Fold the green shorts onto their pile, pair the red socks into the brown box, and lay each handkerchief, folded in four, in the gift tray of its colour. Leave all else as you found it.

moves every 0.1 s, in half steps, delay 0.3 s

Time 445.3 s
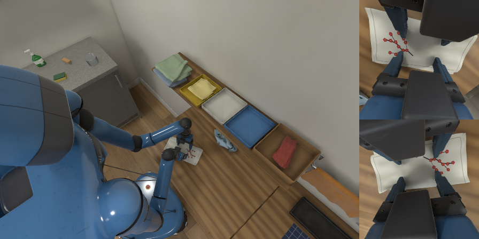C557 R475781362520590539589500455080e445740262 L482782374491598481411500545080e412733360

L500510500
hold
hold
R500510500
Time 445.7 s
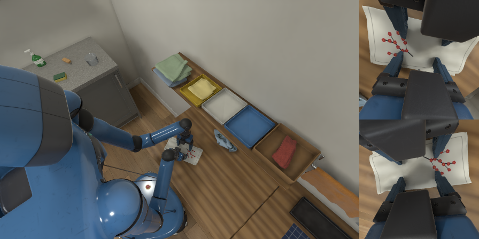C557 R475782362520589540589500455080e445740262 L482783374491598481411500545080e412733361

hold
R500510498498500502494 L500510500498500500493
hold
L500508500
hold
L500508500
hold
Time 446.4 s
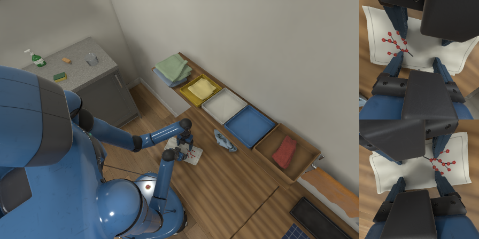C557 R475782362520589540589500455080e445740262 L482783374490598481411500545075e412733361

R500510500498500500493 L500508500498500500494
hold
L500510500
L500510500498500500497
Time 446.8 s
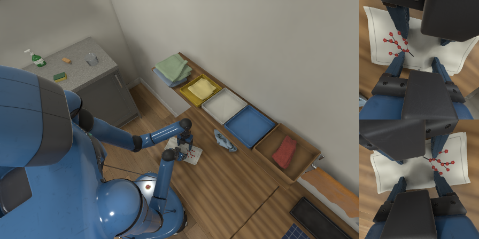C557 R475782362520590540589500455069e445740262 L482783374490598481411500545069e412733361

R502510498498500502494 L500508500498500500493
hold
hold
L500510500
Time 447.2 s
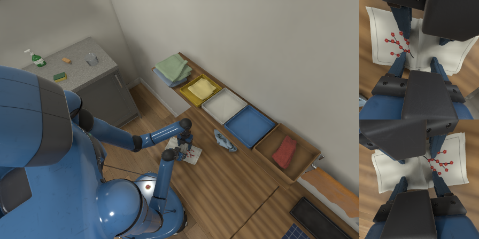C557 R475782362520590540589500455063e445740262 L482783374490598481411500545062e412733361

R500510498500500500494 L500510500500500500493
hold
R500510500498500502497
L500508500
R502510498498500500496 L500508500498500500494
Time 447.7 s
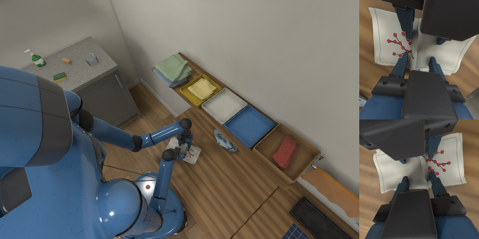C557 R475782362520589540589500455056e445740261 L482783374490598481411500545056e412733361

hold
R500510498498500502497 L500510500
L500510498498500500497
R502512500498500500495 L500510498498500500493
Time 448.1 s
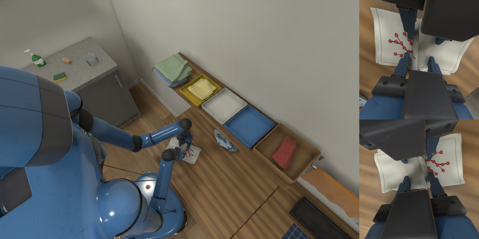C557 R475782362520590540589500455050e445740262 L482783374491598481411500545050e412733361

L500508500
R500510498498500502494 L500508500500500500493
L500510500
R502510498500500500497
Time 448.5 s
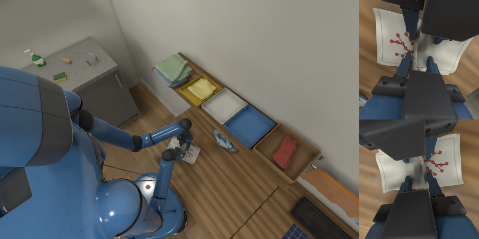C557 R475782362520590540589500455043e445740262 L482783374491598480411500545044e412733361

hold
R502510500498500502496 L500510500498500500493
hold
R500510500498500500497
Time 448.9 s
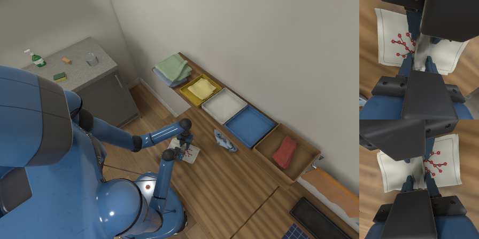C557 R475782362520589540589500455035e445740261 L482783374491598481411500545037e412733361

hold
R500512498498500502495 L500508500498500502494
hold
R502510498 L500510500
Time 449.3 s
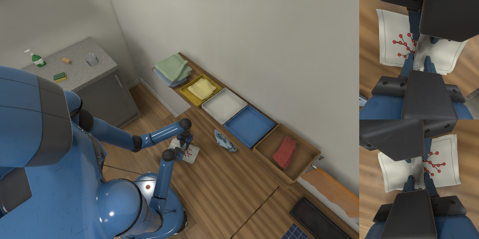C557 R475782362520590540589500455029e445740262 L482783374491598481411501545031e412733361

hold
R502510498500500500493 L500510500500500500493
hold
R500512498498500502493 L500508500500500500492
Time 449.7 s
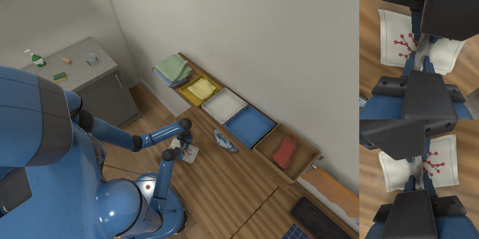C557 R475782362520590539589500455025e445740262 L482783374490598480411500545026e412733361

hold
R500510498498500500494 L500510500498500500495
hold
L500510500500500502495
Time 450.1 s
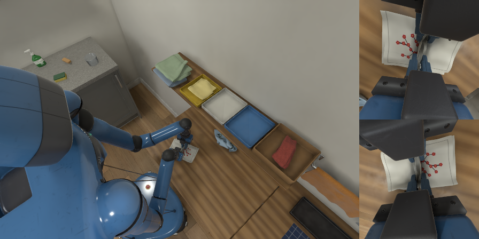C557 R475782362520590540589500455014e445740262 L482783374491598481411500545013e412733361

L500510500500500502495
R502512498 L500510500500500500495
L500508500500500500495
hold
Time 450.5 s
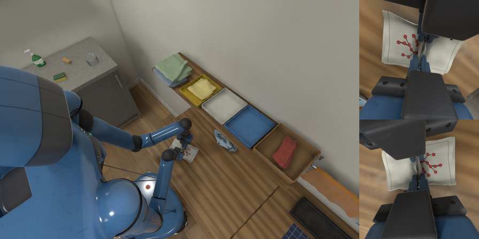C557 R475782362521589540589500455008e445740262 L482783374490598480411500545009e412733361

R502510498 L500510500
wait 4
R500512498
hold
hold
R502510498
hold
L500508500
hold
R500512498 L500510500
hold
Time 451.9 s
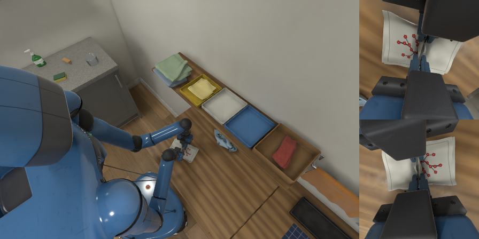C557 R475782362520589540589500455008e445740262 L482783374491598481411500545008e412733361

R502510498
hold
hold
R500512498
L500508500
R502510498498500502500
L500510500
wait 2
R500512498
hold
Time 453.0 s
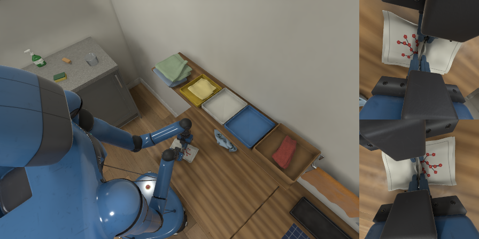C557 R475782362520590540589500455008e445740262 L482783374491598481411500545008e412733361

hold
R502510498
L500508500
hold
L500510500
R500512498
hold
R500510498
hold
hold
R502512498 L500508500
hold
R500510498 L500510500
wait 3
R502512498
hold
L500508500
R500510498
L500510500
hold
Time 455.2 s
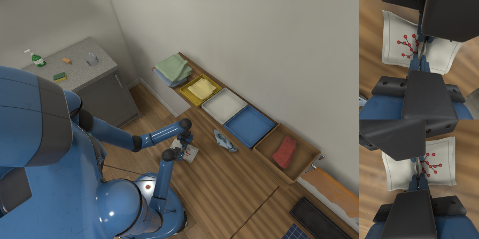C557 R475782362520589540589500455008e445740262 L482783374491598481411500545008e412733361

hold
R502512498
hold
hold
R500510498
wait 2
L500508500
R502512498
hold
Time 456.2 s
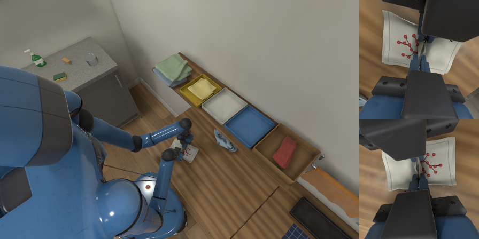C557 R475782362520589540589500455008e445740262 L482783374491598481411500545008e412733361

hold
R501504496496500497500 L498502500496500497500
R501496494495498493500 L496492497495498493500
R501480494492496487500 L497476496493496489500
R499464492490494483500 L495462493492494483500
R499454492488492480500 L495452495490492481500
R503450492487490478500 L497450496489492478500
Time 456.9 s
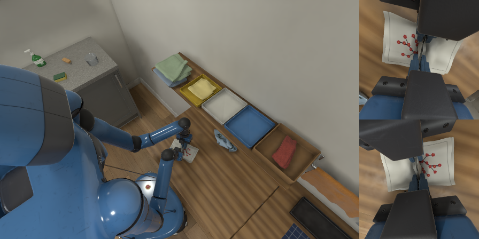C557 R475782361523590538590496456007e445740262 L482782374494597478410505544008e410734360

R507450495491486479500 L500450498491488479500
R508452497494482481500 L504450503492480481500
R510452497494478481500 L505450505494478481500
R512450500494476481500 L505452505496476481500
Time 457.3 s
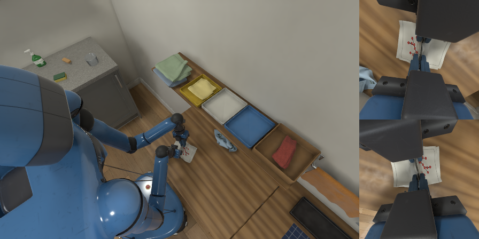C557 R475771360534588533590478463007e446740264 L481771373511595471410522537008e404736360

R514452500496476481500 L503452504496476481500
R518452500496476481500 L503452504496476481500
R518456502496478481500 L505456507496476483500
R518460504496480483500 L505460507496480485500
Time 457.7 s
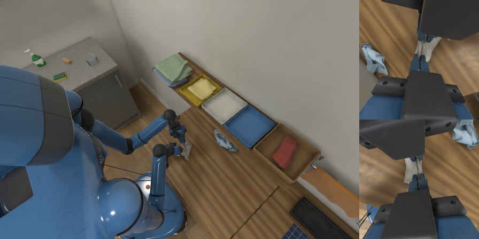C557 R478760360541584536591464480007e446740264 L482760374530591471409536520006e398737359

R516470504498486488500 L503470506498486488500
R510480503499492492500 L501482504499490492500
R504492501499496496500 L502492502
hold
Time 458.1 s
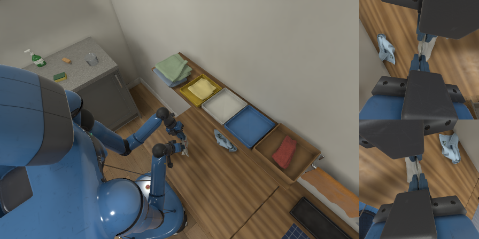C557 R482751361545579541588452496007e446740265 L483751375545586475412547505006e394738357

L500500500
hold
hold
hold
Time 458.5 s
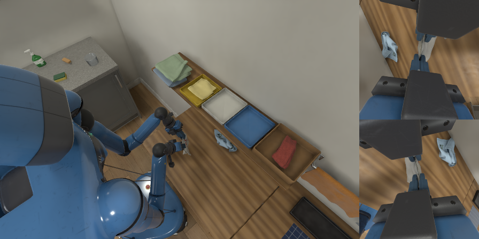C557 R483749361546578542587450499007e446740266 L483749375548584476413550502005e393739357

hold
hold
R506490503500496498500 L502490502500496498500
R510480503501492494500 L504478503501492494500
R515464506501488492500 L507464505501486490500
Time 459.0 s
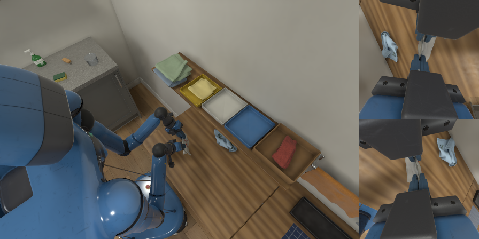C557 R483749361546578542587450498007e446740266 L483749375548585476413550502005e393739357

R519452509502482488500 L509454507504482488500
R525444509504478486500 L511446508504478486500
R527442512504478484500 L513442508502476484500
R527440512502478484500 L515440508502476484500
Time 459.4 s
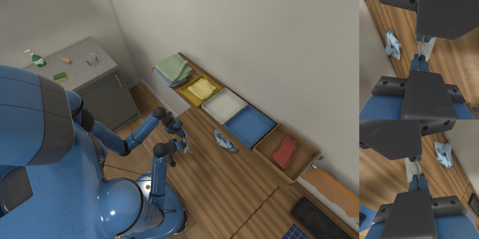C557 R485745362546576545585447503007e446740267 L484745376552583479415553497005e393739357

R527438512502476484500 L515438508504476484500
R526438514504476484500 L515438508504476484500
R525438511504478484500 L515438508504478484500
R525438511504478484500 L515438508502478484500
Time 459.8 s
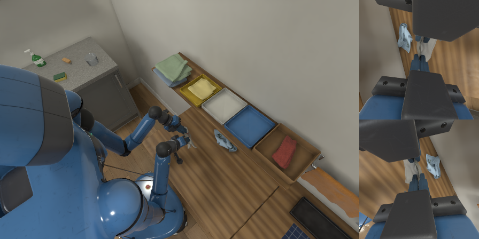C557 R490732364546570555577438516007e447740271 L487732378564577491423562484005e394739356

R525438511504476484500 L515438508502476484500
R525438509502478486500 L515438508504478484500
R523438509504482486500 L515438508504480486500
R523436509506486489500 L515436506504486488500
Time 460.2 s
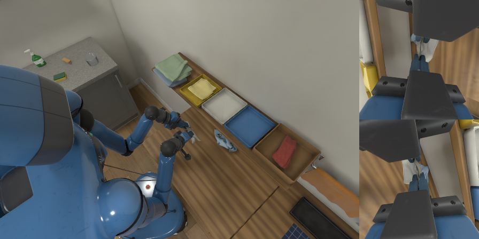C557 R496719367543563565565429527007e451739277 L490719379573569505435571473005e397738357

R521436507505492493500 L513434506505490491500
R519436507505494493500 L513434506507492493500
R519436507505494493500 L516436504505492493500
R519436507505494493500 L518436504505492493500
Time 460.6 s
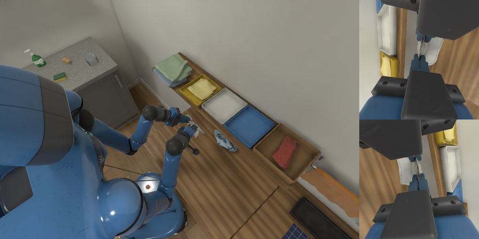C557 R501705369539557573553422533007e457737286 L494705381578560518447578467005e405736357

R519434507505492493500 L518436504505492493500
R523436507505492491500 L522436505507492493500
R527438510505492491500 L525438507507492491500
R533444512505494495500 L531444510505494493500
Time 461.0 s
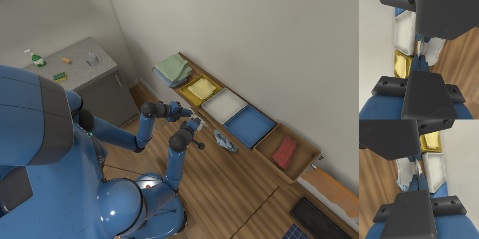C557 R505691371538552577547418533007e465732297 L497690382580555525454582467005e418731359

R540450515504496497500 L537452513503496494500
R546458520 L542460518
R550466521 L548466522
R551472523 L549472527
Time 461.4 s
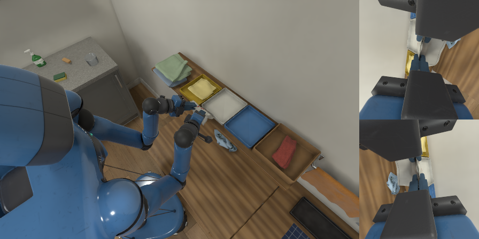C557 R511677373536547581540414532007e475725305 L503677384581549532460586468005e430724360

R553476525 L551476527
R553480527 L553480529
R553484527 L554484531
R555492529 L556492534500500500500
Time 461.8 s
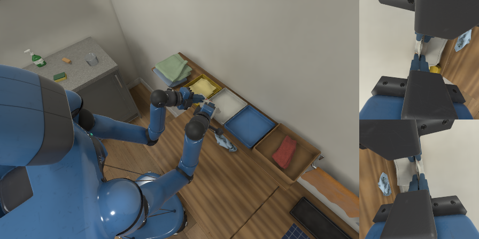C557 R522669378535546581539414532007e485718310 L513670388581548533461586468005e439716363

R550498531498500502500 L550498533500500502500
R530500520 L529500522
R509500505
R498498498
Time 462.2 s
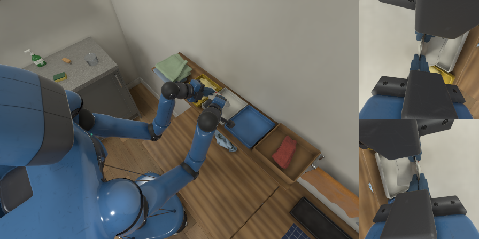C557 R534666384535546581539414532007e491712313 L525666395581549533461586468005e444710367

hold
hold
R522504515498502502500 L522504515498500502500
R546508532497502504500 L546510532496500503500
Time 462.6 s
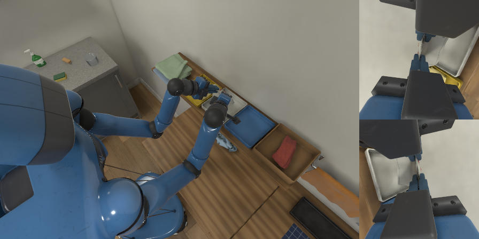C557 R538666387535547581540414533007e493710314 L529666398581549533460586468005e446708368

R556512538497500504500 L555512539496500503500
R554516535496500503500 L551516539496500503500
R548518531496500503500 L546516534497500504500
R541516528497500504500 L539514529497498504500
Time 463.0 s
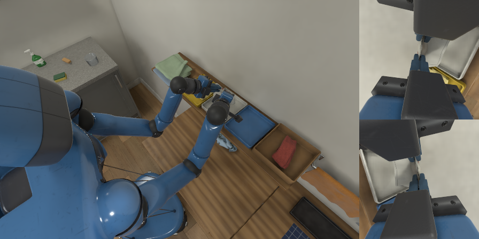C557 R543667390535549580541415533007e495708315 L534667401580551532459585467005e447706370

R530514520 L527512522
R518510514500500502500 L518510514500500502500
R511512509 L511514509
R509516505498502502500 L507516507498500502500
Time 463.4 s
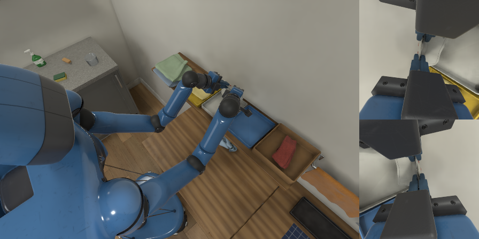C557 R553671398533552579544418536007e499703316 L545671409578555530456582464005e450700374

R507522505 L505520507
R505524505497500504500 L505522507497500504500
R504528503497500504500 L503528504497500504500
R502528500496500503500 L502528502497500504500
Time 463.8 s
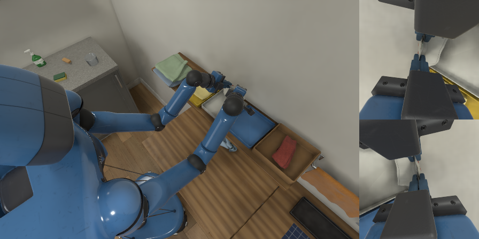C557 R557674400532553578545419537007e499702317 L548674411577556530455581463005e450699375

R496526497495500505500 L496528497495500505500
R493524493495500505500 L493526495495500505500
R489524491495500505500 L487524490495498505500
R485522488495500505500 L483522488495498505500
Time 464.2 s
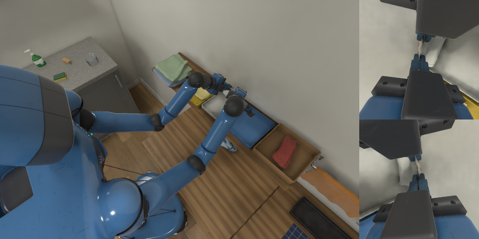C557 R558680401530556577547421539007e499703316 L549680412576559528453579462005e449700375

R484520486495500505500 L481520487495500505500
R484518486495500505500 L482518486495500505500
R482518486 L482518486495500505500
R482518486496500503500 L484518486497500506500
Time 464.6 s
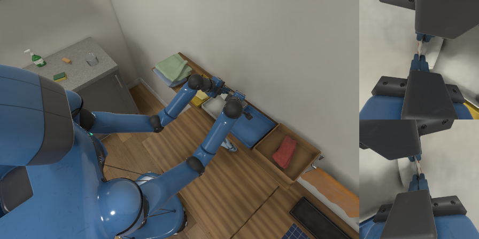C557 R556686399528560575551425542007e498705315 L547686410573563527450576458005e448703374

R482518486496500503500 L482518486497500506500
R480516485497500504500 L480516485497500504500
R480516483497500504500 L482516484497500504500
R482514484497500504500 L482514484496500503500
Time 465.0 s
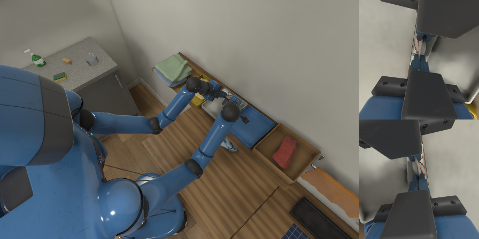C557 R552690396526563573553428544007e496708313 L543690407571566525447573456005e446706373

R482516484495500505500 L480514483496500503500
R480514485495500505500 L480514485497500506500
R481512487 L482512486497500506500
R487510488498500502500 L485510488
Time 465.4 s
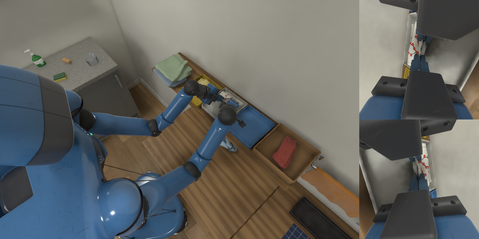C557 R547694393524565572555430545007e493712311 L539694404569569523445570455005e444709372

R493506493498500502500 L491506495498500502500
hold
hold
L500500500
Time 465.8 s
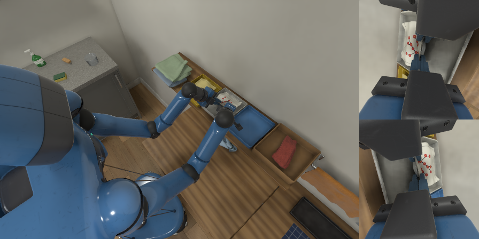C557 R544696390522568570557433547007e491714310 L535696401567571522443568453005e442711370

hold
R498498498 L498498498
R495496495500502500500 L494496497
R491494493 L491496495
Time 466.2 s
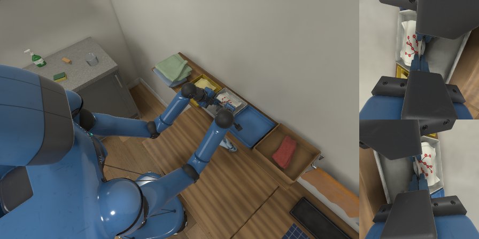C557 R544697390522568570557433547007e491714310 L535697401567572521443567453005e442711370

R489496491 L489496492
R487498490 L487496490
R487498490 L487498490
R489500491 L487500490
